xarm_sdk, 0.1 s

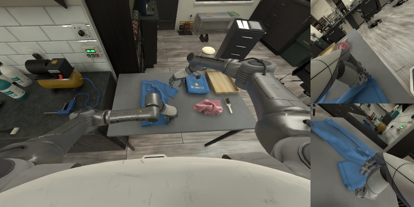R 698 -205 41, 0 6 -100, 0 100 6, 45, tips 14 20 134, 24 82 136, 7 81 135, -11 82 131. L 404 -117 36, 0 -2 -100, 1 100 -2, 0, tips 17 -43 134, 27 -54 136, 6 -53 136, -11 -51 131. Base. Camera 126 -6 684, 54 -3 -84, -5 -100 0
right.set_servo_cartesian([697.7, -205.0, 41.5, 176.3, -0.2, 179.9])
right.set_gripper_position(370)
right.move_thumb(13.6, 20.0, 133.9)
right.move_index(24.5, 81.5, 135.5)
right.move_middle(6.7, 81.2, 135.5)
right.move_ring(-11.2, 81.7, 131.5)
left.set_servo_cartesian([404.3, -117.5, 36.5, -179.1, -0.2, 179.6])
left.set_gripper_position(0)
left.move_thumb(17.3, -42.9, 134.3)
left.move_index(26.5, -53.7, 135.6)
left.move_middle(5.9, -53.2, 136.2)
left.move_ring(-11.1, -51.1, 131.5)
base.move(0.0, 0.0, 0.0)

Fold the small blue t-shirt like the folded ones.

right.set_servo_cartesian([697.7, -205.2, 26.3, 176.5, -0.1, 179.8])
right.set_gripper_position(369)
right.move_thumb(13.4, 19.9, 133.9)
right.move_middle(6.8, 81.2, 135.4)
right.move_ring(-11.1, 81.1, 131.2)
left.set_servo_cartesian([403.7, -120.4, 32.0, -179.6, 0.0, 179.6])
left.move_thumb(22.2, -80.7, 114.3)
left.move_index(18.6, -31.6, 124.6)
left.move_middle(5.3, -39.5, 128.3)
left.move_ring(-11.1, -51.8, 131.5)
base.move(0.2, 0.0, 0.0)
